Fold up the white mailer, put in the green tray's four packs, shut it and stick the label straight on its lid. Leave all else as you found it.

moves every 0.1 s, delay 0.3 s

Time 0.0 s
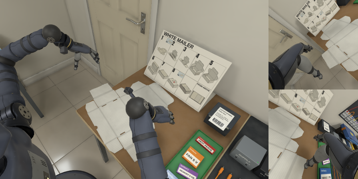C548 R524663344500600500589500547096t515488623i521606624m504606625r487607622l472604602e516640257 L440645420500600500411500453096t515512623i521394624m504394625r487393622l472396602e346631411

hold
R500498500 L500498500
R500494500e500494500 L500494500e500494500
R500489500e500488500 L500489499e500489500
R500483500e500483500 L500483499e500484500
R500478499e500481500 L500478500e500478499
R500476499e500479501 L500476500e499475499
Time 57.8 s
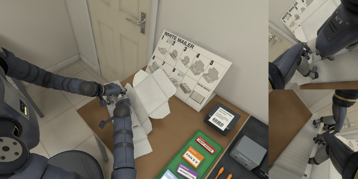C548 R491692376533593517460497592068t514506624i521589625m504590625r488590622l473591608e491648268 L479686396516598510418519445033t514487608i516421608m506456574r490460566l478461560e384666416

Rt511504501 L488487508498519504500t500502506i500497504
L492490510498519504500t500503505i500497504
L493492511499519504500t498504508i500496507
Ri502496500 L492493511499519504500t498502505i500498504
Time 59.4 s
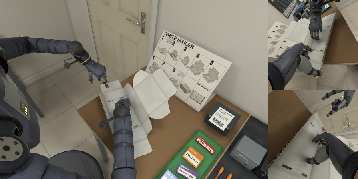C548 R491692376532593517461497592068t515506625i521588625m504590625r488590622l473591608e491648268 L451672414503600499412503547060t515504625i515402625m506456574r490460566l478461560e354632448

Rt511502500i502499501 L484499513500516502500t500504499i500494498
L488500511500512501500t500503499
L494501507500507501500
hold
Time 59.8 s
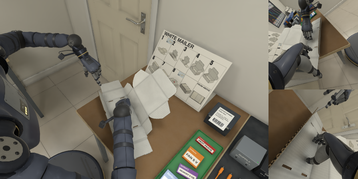C548 R491692376532593516461497592068t515506625i521588625m504590625r488590622l473591608e491648268 L443671420501600499425501566068t515510624i515398625m506456574r490460566l478461560e349627450

hold
Rt510501501
Ri502500500
hold
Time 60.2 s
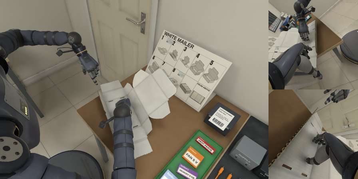C548 R491692376532593517460497592068t515506624i521588626m504590625r488590622l473591608e491648267 L440671422500600500431501573071t515513623i515396624m506456574r490460566l478461560e348625450

hold
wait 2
Rt510500500i501501500
hold
hold
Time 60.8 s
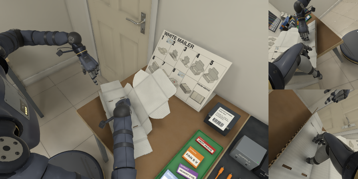C548 R491692376532593517460497592069t514506624i521589625m504590625r488590622l473591608e491648268 L440671422500600500431500572071t515513623i515396624m506456574r490460566l478461560e348625450

Rt510500500
Rt510499500
Ri502501501
hold
Rt510500501
Ri502502500 L502501501
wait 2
Ri502502500
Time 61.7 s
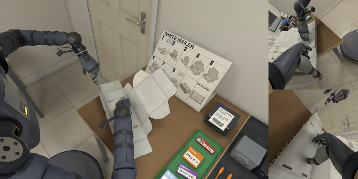C548 R491692376532593517460497592068t514506624i521588626m504590625r488590622l473591608e491648268 L440671422500600500431500572071t515513623i515396624m506456574r490460566l478461560e348625450

hold
Ri502502500
Rt510499500
Rt510498500i503503500
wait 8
Ri502504500
Rt510498501
hold
hold
hold
Rt509497500
